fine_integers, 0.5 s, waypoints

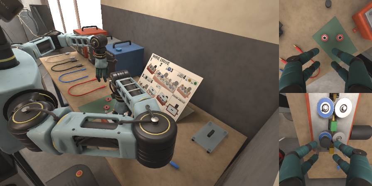R 365 -188 949, 2 -13 -99, 100 1 2, 36, tips 19 -26 131, 19 26 131, -19 26 131, -19 -26 131. L 438 150 1002, 0 0 -100, -64 -77 0, 28, tips 19 22 131, 19 -22 131, -19 -21 131, -19 22 131. Base. Camera 92 -562 1456, 55 60 -58, 76 -65 6
36486,-18794,94945,21301,21540,-1212,3604,1888,-2607,13063,1857,2617,13098,-1857,2555,13076,-1857,-2623,13080,43831,15021,100158,-29506,10689,-38,2780,1866,2182,13090,1857,-2218,13089,-1857,-2126,13074,-1857,2176,13084,0,0,0

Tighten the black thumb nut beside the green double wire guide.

37884,-18272,94381,10970,27980,-338,3615,1888,-2613,13059,1857,2664,13126,-1857,2505,13075,-1857,-2627,13075,43825,15004,100169,-29506,10691,-41,2814,1865,2154,13098,1857,-2315,13086,-1857,-2080,13011,-1857,2104,13119,-6,4,1
